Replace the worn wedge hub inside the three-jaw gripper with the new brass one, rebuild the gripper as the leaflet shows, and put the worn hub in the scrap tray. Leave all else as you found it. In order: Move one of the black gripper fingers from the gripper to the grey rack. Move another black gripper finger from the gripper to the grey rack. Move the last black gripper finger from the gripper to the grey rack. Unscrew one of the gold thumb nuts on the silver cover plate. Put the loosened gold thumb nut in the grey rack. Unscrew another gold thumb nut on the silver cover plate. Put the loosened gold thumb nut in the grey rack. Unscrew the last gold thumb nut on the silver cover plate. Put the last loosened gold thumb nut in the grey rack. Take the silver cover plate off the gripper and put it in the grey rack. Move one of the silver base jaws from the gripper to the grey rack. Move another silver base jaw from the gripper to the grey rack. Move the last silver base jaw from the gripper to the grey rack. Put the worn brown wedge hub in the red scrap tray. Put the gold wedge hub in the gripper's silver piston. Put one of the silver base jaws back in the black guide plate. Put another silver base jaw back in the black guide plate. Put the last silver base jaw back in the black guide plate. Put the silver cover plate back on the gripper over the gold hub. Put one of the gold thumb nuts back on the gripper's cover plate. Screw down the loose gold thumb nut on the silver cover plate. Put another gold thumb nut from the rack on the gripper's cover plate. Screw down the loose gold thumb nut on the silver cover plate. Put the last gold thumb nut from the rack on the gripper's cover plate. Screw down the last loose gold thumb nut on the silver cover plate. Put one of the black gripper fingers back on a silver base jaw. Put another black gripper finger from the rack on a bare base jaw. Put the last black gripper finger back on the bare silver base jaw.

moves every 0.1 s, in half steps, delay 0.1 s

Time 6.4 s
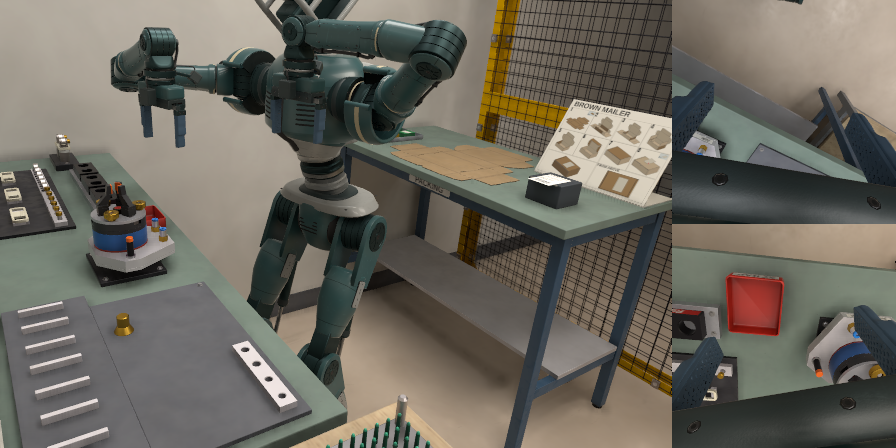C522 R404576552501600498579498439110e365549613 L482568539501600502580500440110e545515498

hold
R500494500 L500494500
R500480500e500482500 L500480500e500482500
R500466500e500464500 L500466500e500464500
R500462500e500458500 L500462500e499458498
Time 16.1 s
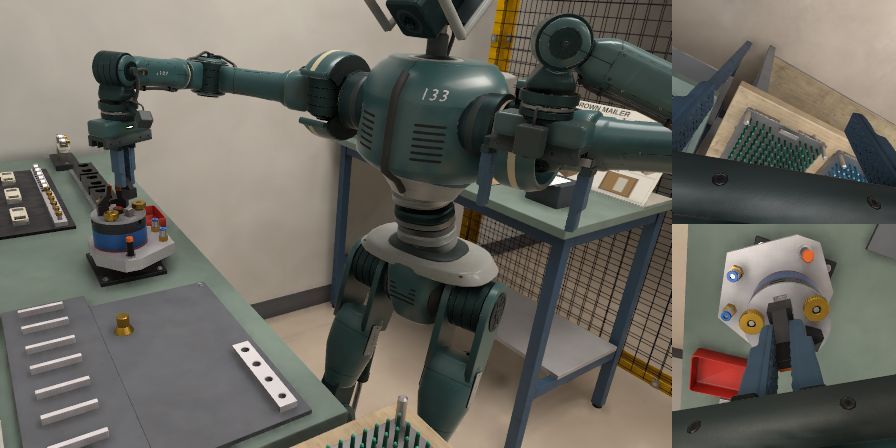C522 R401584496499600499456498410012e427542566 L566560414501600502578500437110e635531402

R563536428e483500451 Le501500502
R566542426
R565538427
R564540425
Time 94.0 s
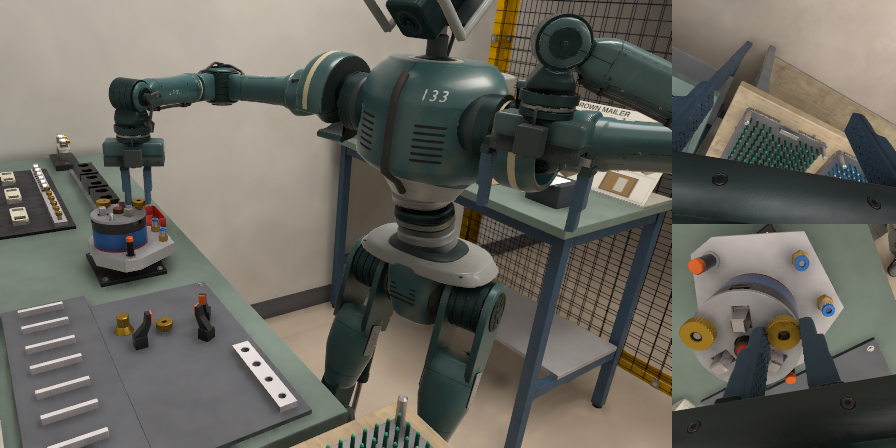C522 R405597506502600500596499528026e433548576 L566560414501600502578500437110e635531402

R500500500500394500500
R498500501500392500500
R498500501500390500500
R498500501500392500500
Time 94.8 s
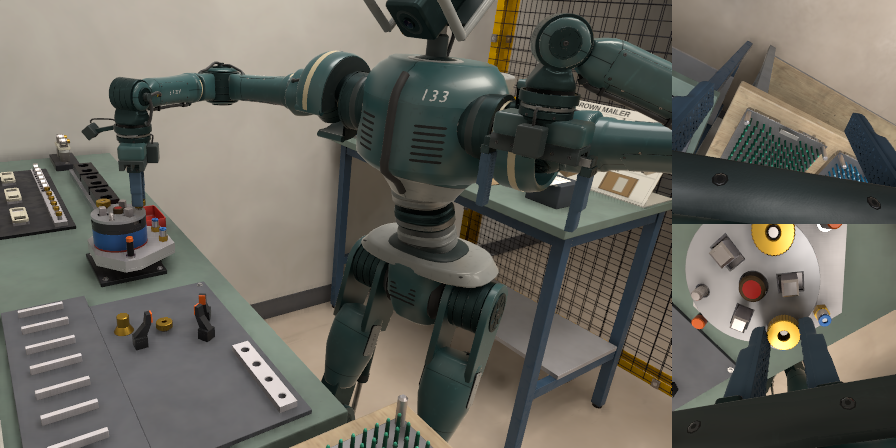C522 R405597509500600502470498595026e433548576 L566560414501600502578500437110e635531402

R500500500500392500500
R500498500500390500500
R500500500500390500500
R499500498500392500500
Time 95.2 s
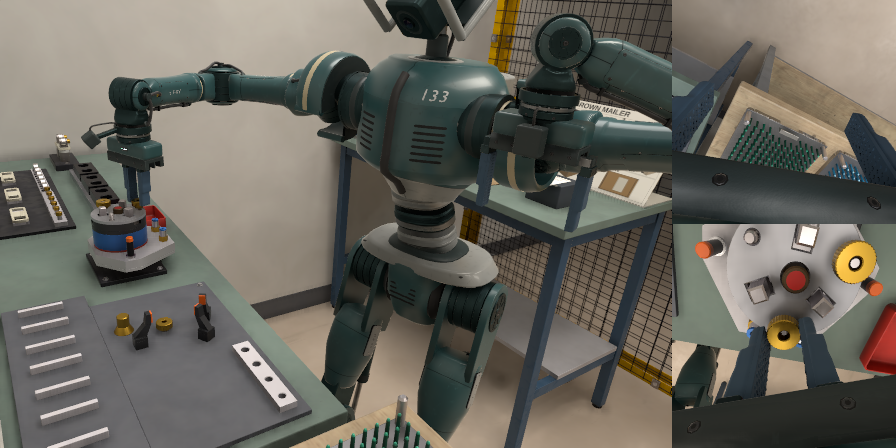C522 R403597509499600501409498543026e433548576 L566560414501600502578500437110e635531402

R499500498500392500500
R500500500500392500500
R500500500500390500500
R500500500500390500500
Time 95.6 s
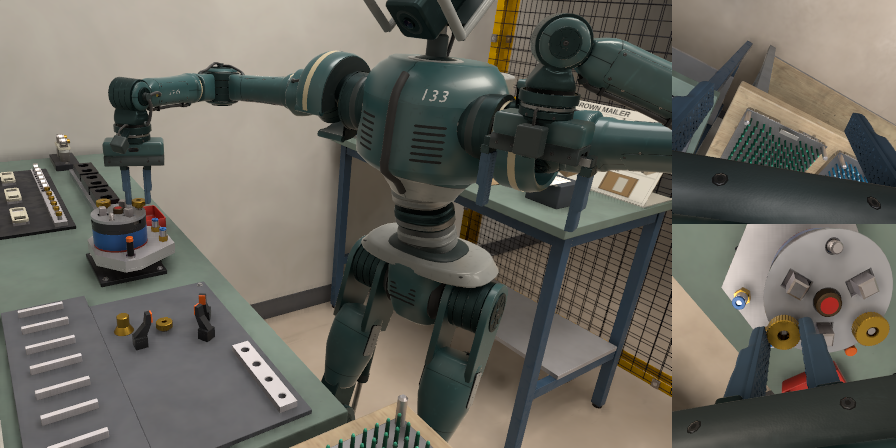C522 R402597508498600500407498463026e433548576 L566560414501600502578500437110e635531402

R502500499500392500500
R502500499500392500500
R502500499500392500500
R502500499500392500500
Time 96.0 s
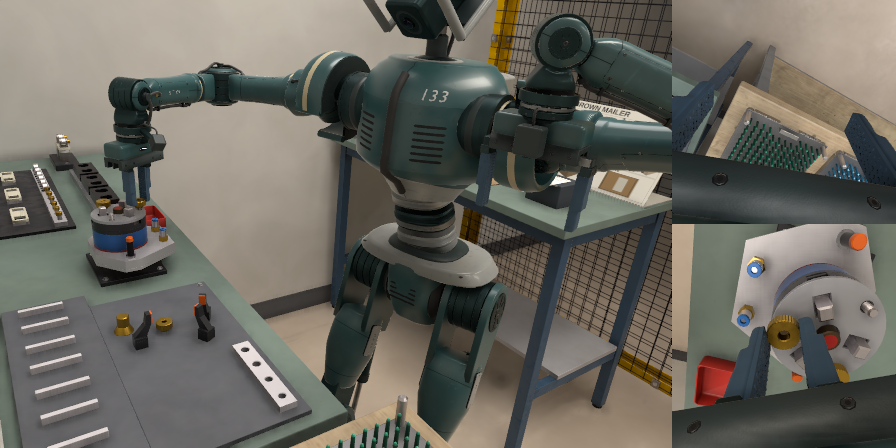C522 R402597507499600499465498406026e433548576 L566560414501600502578500437110e635531402

R500500500500392500500
R500500500500392500500
R500500500500392500500
R500498500500400500500
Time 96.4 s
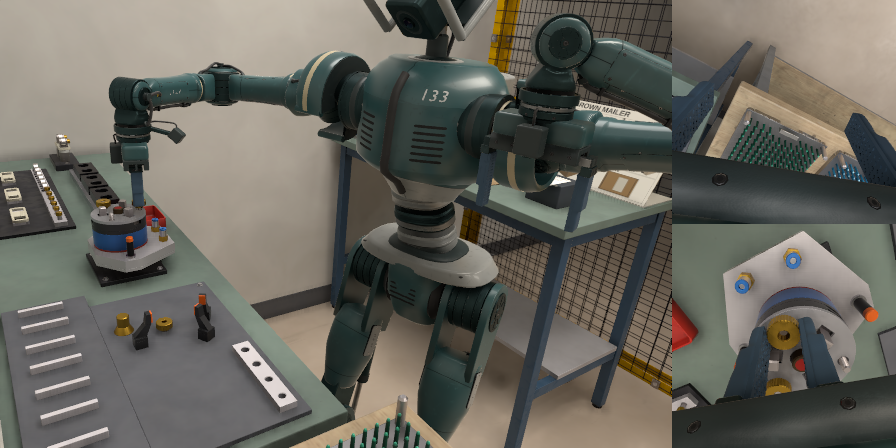C522 R403597505500600498545498411026e433548576 L566560414501600502578500437110e635531402

R500496500500438500500
R500492500500478500500
hold
hold
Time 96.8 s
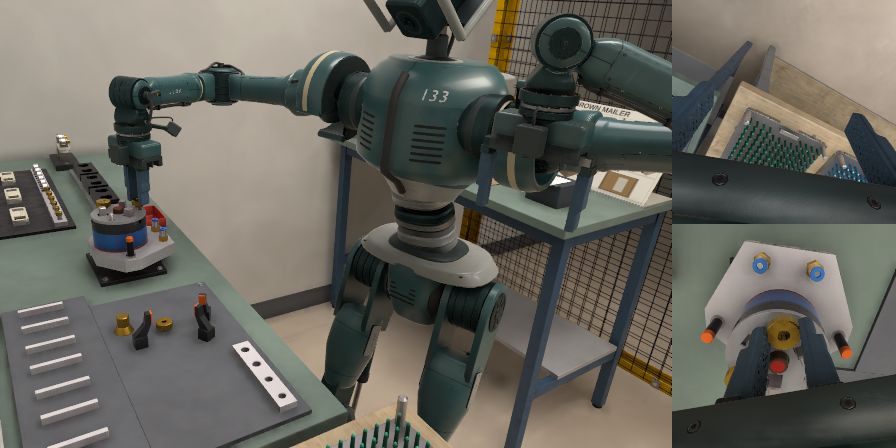C522 R404596505501600498582498443026e433548576 L566560414501600502578500437110e635531402

R500500500
hold
R500498500
R502486499500504500500
R505476496500512500500
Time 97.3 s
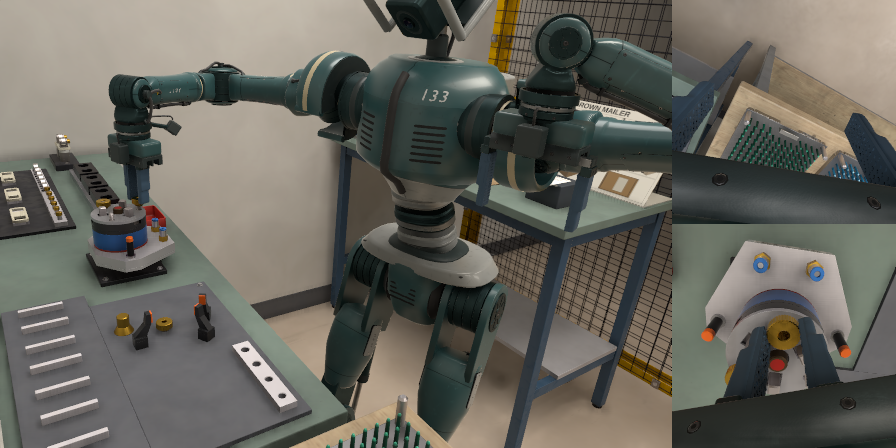C522 R404596505501600498582498442026e433548576 L566560414501600502578500437110e635531402

R519480480500532500500e491504486
R534490466502552499500
R543506455500568500500
R545520451500578500500
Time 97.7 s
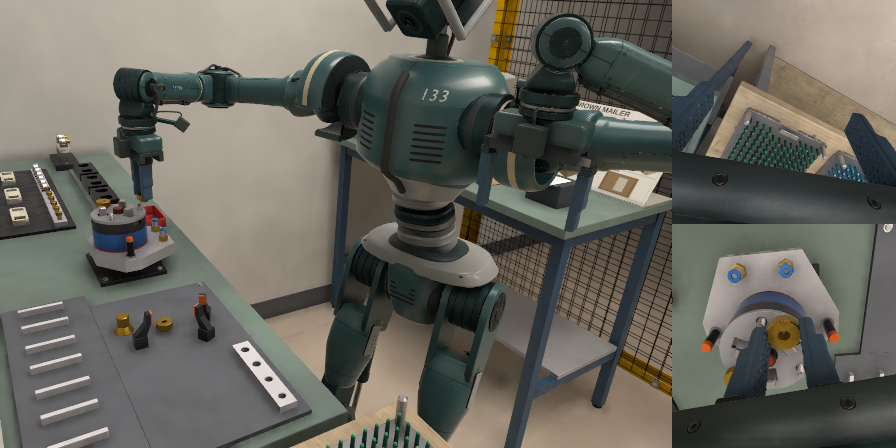C522 R409592500500600499561499421026e432549574 L566560414501600502578500437110e635531402

R546528453500584500500
R544530454499588498500
R545532456499594498500
R544534457500598500500
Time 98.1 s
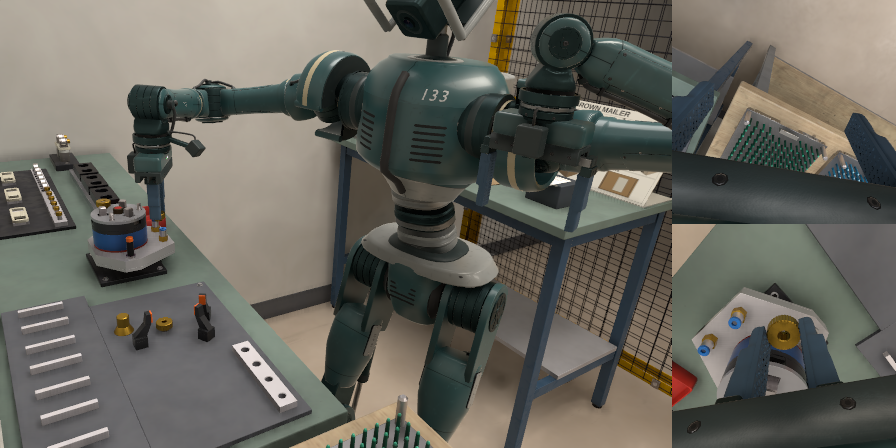C522 R418598490500600499500499400026e429557566 L566560414501600502578500437110e635531402

R545534456500598500500
R545534456500600500500
R545534456500598500500
R545532456498596501500
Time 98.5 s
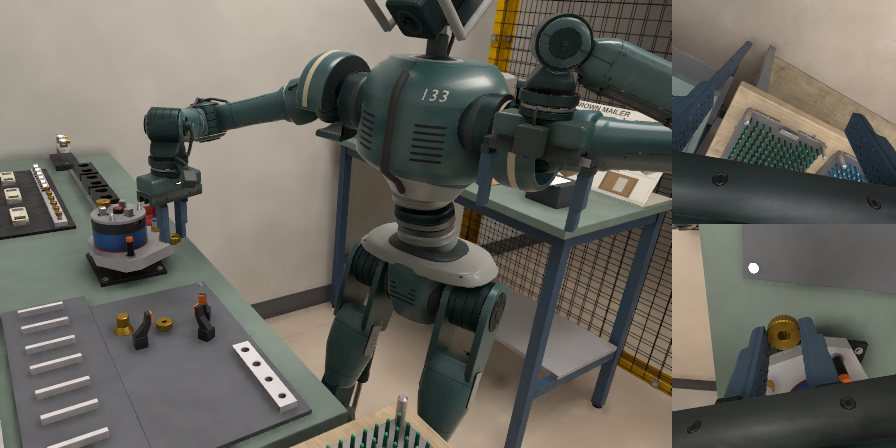C522 R427606482499600500432499427026e428566557 L566560414501600502578500437110e635531402

R545532456498592501500
R545534456500588500500
R542540458500582500500e505530455
R537544462500574500500e504520462
